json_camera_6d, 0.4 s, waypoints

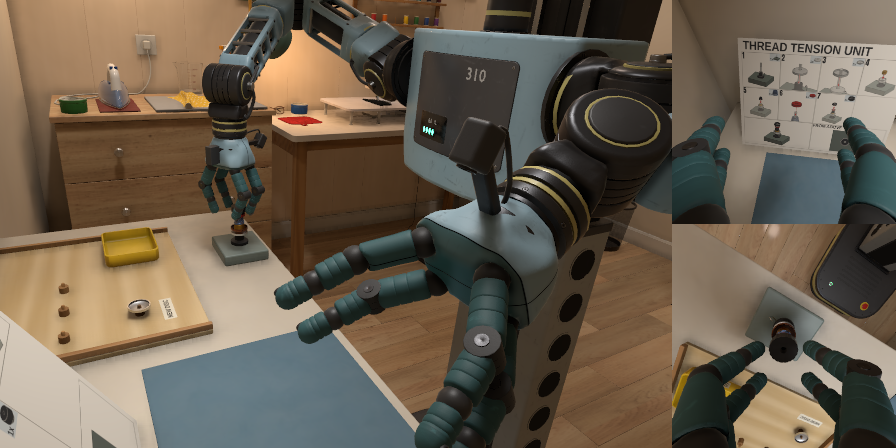R -193 -32 897, -6 92 39, 84 25 -47, 36, tips 18 -26 131, 19 26 131, -19 26 131, -19 -26 131. L 16 81 271, -76 58 -28, -55 -35 76, 112, tips 19 66 131, 19 -66 131, -19 -66 131, -19 66 131. Base. Camera 428, 6 -92 -38
{"right": {"position": [-0.193, -0.032, 0.897], "rotation": [0.533, -0.301, 0.791, 0.844, 0.250, -0.474], "gripper": 0.036, "thumb": [0.018, -0.026, 0.131], "index": [0.019, 0.026, 0.131], "middle": [-0.019, 0.026, 0.131], "ring": [-0.019, -0.026, 0.131]}, "left": {"position": [0.016, 0.081, 0.271], "rotation": [-0.340, -0.733, -0.589, -0.551, -0.353, 0.756], "gripper": 0.112, "thumb": [0.019, 0.066, 0.131], "index": [0.019, -0.066, 0.131], "middle": [-0.019, -0.066, 0.131], "ring": [-0.019, 0.066, 0.131]}, "base": [0.000, 0.000, 0.000]}

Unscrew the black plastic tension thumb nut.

{"right": {"position": [-0.194, -0.032, 0.897], "rotation": [0.533, -0.301, 0.791, 0.844, 0.250, -0.474], "gripper": 0.020, "thumb": [0.018, -0.017, 0.131], "index": [0.019, 0.018, 0.131], "middle": [-0.019, 0.020, 0.131], "ring": [-0.019, -0.020, 0.131]}, "left": {"position": [0.016, 0.081, 0.271], "rotation": [-0.341, -0.732, -0.589, -0.551, -0.353, 0.756], "gripper": 0.112, "thumb": [0.019, 0.066, 0.131], "index": [0.019, -0.066, 0.131], "middle": [-0.019, -0.066, 0.131], "ring": [-0.019, 0.066, 0.131]}, "base": [0.000, 0.000, 0.000]}
